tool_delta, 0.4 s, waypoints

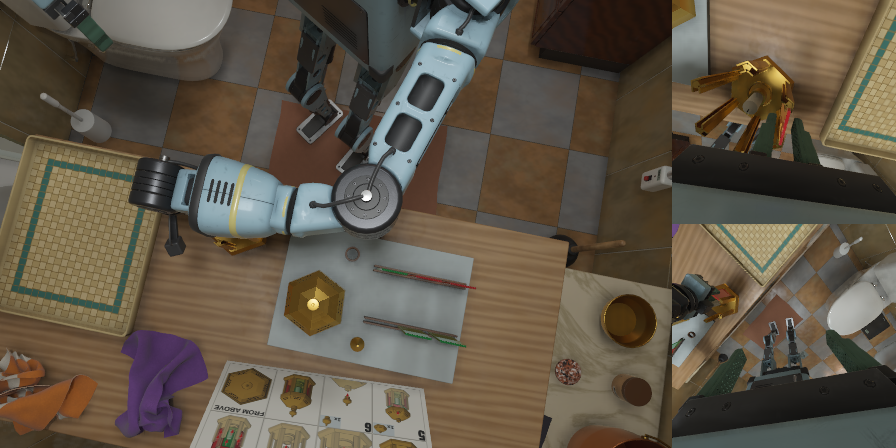R -360 599 360, 0 100 0, -73 0 68, 110. L -262 888 135, 0 100 -1, -98 0 19, 22. Base. Camera 1028, 0 99 12, 100 0 0

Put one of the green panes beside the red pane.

R500500500 L507441444500500473504 B500500500
